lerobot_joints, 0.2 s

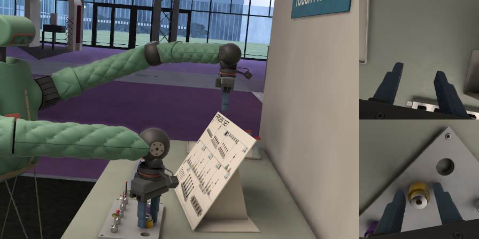R joints 98 52 -99 89 -85 87 -129, 861 -374 872, 0 1 -100, -24 -97 0, 40. L joints 121 43 -111 82 111 -93 53, 873 328 1093, 0 0 -100, 30 -95 0, 46. Torso joints 513. Base. Camera 1301 -1466 1375, -32 93 -19, 94 34 8
{"right_j1.pos": 98.1, "right_j2.pos": 51.9, "right_j3.pos": -98.9, "right_j4.pos": 89.4, "right_j5.pos": -85.1, "right_j6.pos": 86.9, "right_j7.pos": -128.9, "right_grip.pos": 37, "left_j1.pos": 120.8, "left_j2.pos": 43.4, "left_j3.pos": -111.3, "left_j4.pos": 82.4, "left_j5.pos": 111.3, "left_j6.pos": -93.3, "left_j7.pos": 53.1, "left_grip.pos": 42, "t1.pos": 512.6, "forward.pos": 0.0, "left.pos": 0.0, "turn_left.pos": 0.0}

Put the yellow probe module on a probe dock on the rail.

{"right_j1.pos": 98.2, "right_j2.pos": 51.7, "right_j3.pos": -99.1, "right_j4.pos": 89.3, "right_j5.pos": -85.2, "right_j6.pos": 87.3, "right_j7.pos": -128.9, "right_grip.pos": 0, "left_j1.pos": 120.8, "left_j2.pos": 43.4, "left_j3.pos": -111.3, "left_j4.pos": 82.4, "left_j5.pos": 111.3, "left_j6.pos": -93.3, "left_j7.pos": 53.1, "left_grip.pos": 42, "t1.pos": 512.6, "forward.pos": 0.0, "left.pos": 0.0, "turn_left.pos": 0.0}
